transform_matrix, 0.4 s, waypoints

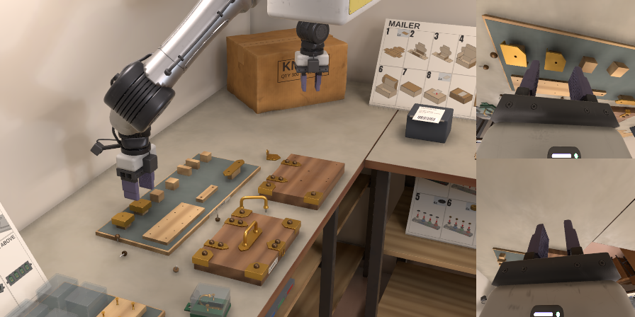R 197 -399 948, 0 0 -100, -86 -50 0, 30. L 357 278 876, 0 0 -100, 2 -100 0, 52. Base. Camera -539 1464 1648, 42 -80 -43, -89 -46 -1
right matrix: 0.504 -0.864 -0.001 0.197 -0.864 -0.504 0.004 -0.399 -0.003 -0.001 -1.000 0.948; gripper: 0.030
left matrix: 1.000 0.016 0.001 0.357 0.016 -1.000 -0.004 0.278 0.001 0.004 -1.000 0.876; gripper: 0.052
base: 0.000 0.000 0.000

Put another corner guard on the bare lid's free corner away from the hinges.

right matrix: 0.505 -0.863 0.000 0.197 -0.863 -0.505 0.003 -0.400 -0.003 -0.001 -1.000 0.947
left matrix: 1.000 0.016 0.001 0.359 0.016 -1.000 -0.004 0.279 0.001 0.004 -1.000 0.846
base: 0.000 0.000 -0.001
